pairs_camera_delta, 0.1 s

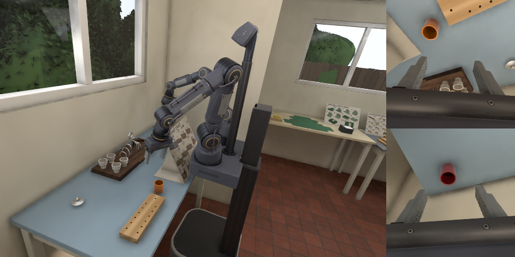R -240 -155 1678, -29 85 44, -47 27 -84, 75. L -173 135 888, -28 80 53, -73 18 -66, 71. Base. Camera 721, 11 -92 -37

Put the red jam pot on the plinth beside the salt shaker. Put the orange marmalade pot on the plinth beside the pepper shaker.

R: position x=-21 y=+16 z=+22 rotation rx=+0.1 ry=-0.5 rz=-0.3 | L: position x=+10 y=+25 z=+35 rotation rx=+0.1 ry=+0.0 rz=+0.0 grip=+1 | base forward=+0 left=+0 turn_left=+0.0
